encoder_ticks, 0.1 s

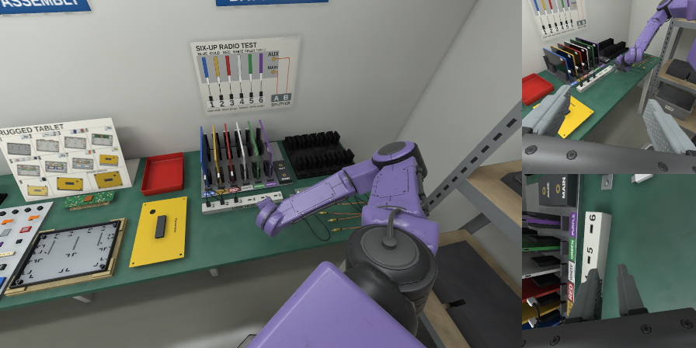R joints 71 77 66 128 -139 -90 29, 423 -375 865, 51 -43 -74, -78 11 -61, 23. L joints 149 108 40 127 -14 -76 128, 383 217 1187, 13 -95 -29, -98 -8 -18, 94. Torso joints 819. Base. Head -42 47. Camera 109 -54 1535, 50 -46 -73, -67 -74 0
2859,2922,2802,3506,472,1019,2382,23,3744,3276,2508,3497,1888,1178,3505,94,819,0,0,2048,1567,2582

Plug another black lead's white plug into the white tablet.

2859,3035,2811,3529,466,1156,2524,23,3744,3276,2508,3497,1888,1178,3505,94,819,0,0,2048,1567,2582
